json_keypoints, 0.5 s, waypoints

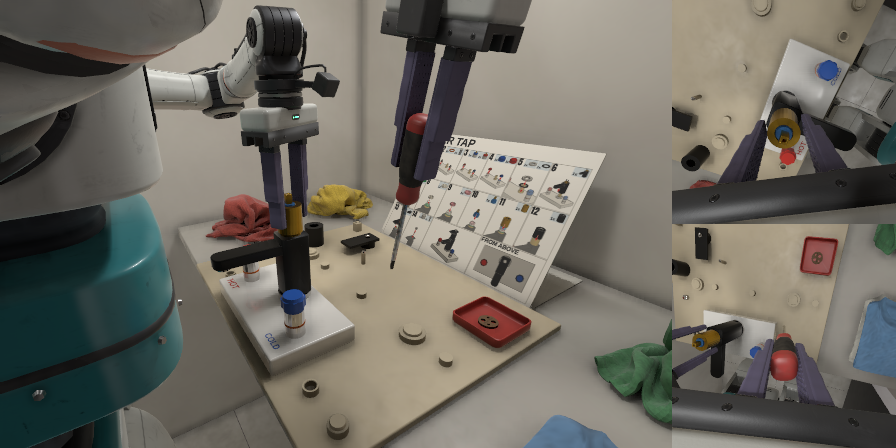R 395 -112 303, 0 21 -98, 0 -98 -21, 29. L 333 99 191, 1 1 -100, -87 -50 -1, 50. Base. Camera 117 -397 382, 49 79 -36, 85 -53 -2
{"right": {"points": [395.5, -136.9, 419.8, 395.2, -87.8, 307.7, 395.3, -135.3, 297.4]}, "left": {"points": [331.6, 97.8, 310.8, 302.6, 81.5, 190.4, 362.8, 116.3, 191.2]}, "base": [0.0, 0.0, 0.000]}

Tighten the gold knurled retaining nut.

{"right": {"points": [395.5, -137.0, 420.1, 395.2, -101.6, 305.0, 395.2, -121.5, 300.7]}, "left": {"points": [332.7, 97.5, 311.2, 306.4, 83.1, 191.0, 359.9, 113.9, 191.5]}, "base": [-0.2, 0.0, 0.000]}
